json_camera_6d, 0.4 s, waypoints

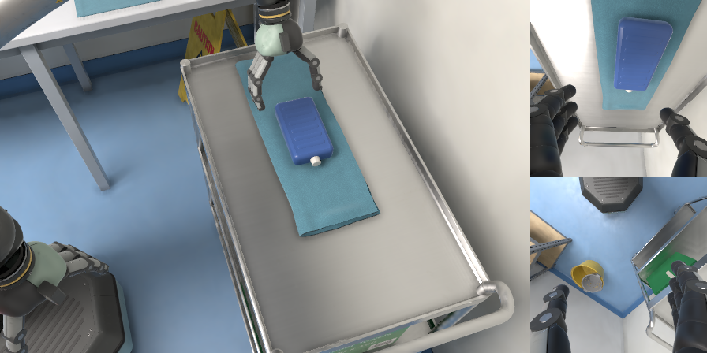R -291 178 710, 0 51 86, 46 -76 45, 126, tips 0 -75 145, 23 74 147, 0 74 147, -23 74 147. L 45 -174 1036, 17 82 54, 95 -27 12, 108, tips 0 64 145, 23 -62 147, 0 -61 147, -23 -62 146. Camera 1812, -1 -51 -86
{"right": {"position": [-0.291, 0.178, 0.710], "rotation": [-0.887, -0.395, 0.240, 0.463, -0.761, 0.454], "gripper": 0.126, "thumb": [0.000, -0.075, 0.145], "index": [0.023, 0.074, 0.147], "middle": [0.000, 0.074, 0.147], "ring": [-0.023, 0.074, 0.147]}, "left": {"position": [0.045, -0.174, 1.036], "rotation": [-0.249, -0.497, 0.831, 0.954, -0.274, 0.123], "gripper": 0.108, "thumb": [0.000, 0.064, 0.145], "index": [0.023, -0.062, 0.147], "middle": [0.000, -0.061, 0.147], "ring": [-0.023, -0.062, 0.146]}}

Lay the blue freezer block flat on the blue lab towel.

{"right": {"position": [-0.291, 0.178, 0.709], "rotation": [-0.886, -0.395, 0.241, 0.463, -0.762, 0.453], "gripper": 0.126, "thumb": [0.000, -0.075, 0.145], "index": [0.023, 0.074, 0.147], "middle": [0.000, 0.074, 0.147], "ring": [-0.023, 0.074, 0.147]}, "left": {"position": [0.045, -0.172, 1.036], "rotation": [-0.249, -0.497, 0.831, 0.954, -0.274, 0.123], "gripper": 0.108, "thumb": [0.000, 0.064, 0.145], "index": [0.023, -0.062, 0.147], "middle": [0.000, -0.062, 0.147], "ring": [-0.023, -0.063, 0.147]}}
